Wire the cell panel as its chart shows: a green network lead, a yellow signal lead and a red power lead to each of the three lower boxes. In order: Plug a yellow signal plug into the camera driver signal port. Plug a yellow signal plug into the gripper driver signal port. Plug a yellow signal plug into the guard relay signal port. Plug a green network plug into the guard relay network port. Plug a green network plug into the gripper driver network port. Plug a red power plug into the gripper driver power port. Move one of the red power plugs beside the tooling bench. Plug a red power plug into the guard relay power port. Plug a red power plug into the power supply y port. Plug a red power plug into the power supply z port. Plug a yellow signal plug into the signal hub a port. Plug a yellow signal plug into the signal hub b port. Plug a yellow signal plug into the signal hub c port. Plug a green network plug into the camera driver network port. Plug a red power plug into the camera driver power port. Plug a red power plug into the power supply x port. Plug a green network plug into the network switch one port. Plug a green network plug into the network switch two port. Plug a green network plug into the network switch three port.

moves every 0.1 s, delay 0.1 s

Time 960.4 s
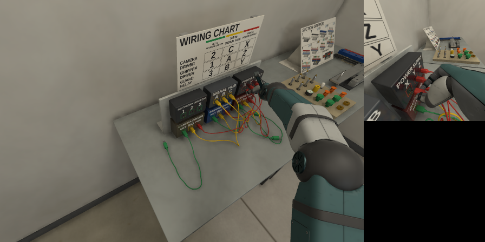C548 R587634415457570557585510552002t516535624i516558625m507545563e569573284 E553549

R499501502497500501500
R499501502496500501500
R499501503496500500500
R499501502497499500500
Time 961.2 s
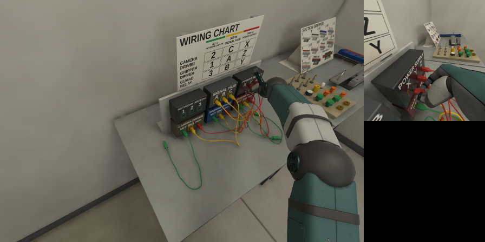C548 R586635416455573551584515552002t516535624i516558625m507545563e569577287 E553549

hold
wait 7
R500499500
hold
hold
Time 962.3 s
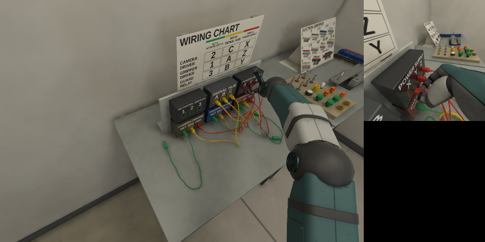C548 R586635416455573551584515552002t516535624i516558625m507545563e569577287 E553549

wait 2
R500499501
hold
R499500501
R499500501
hold
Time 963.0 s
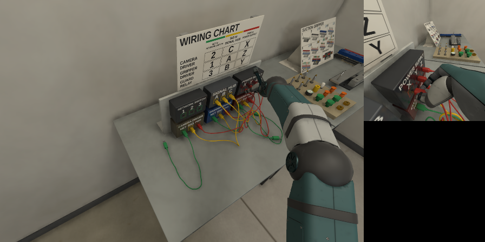C548 R586635417455573551584515552002t516535624i516558625m507545563e569578287 E553549

R499500501500500500500
Rt503535482
R499500501
hold
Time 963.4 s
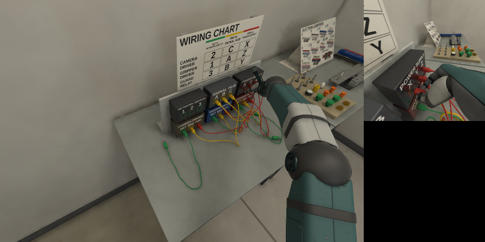C548 R585635417455573551584515552002t516535624i516558625m507545563e569578288 E553549

R499500501
R499500502
hold
hold
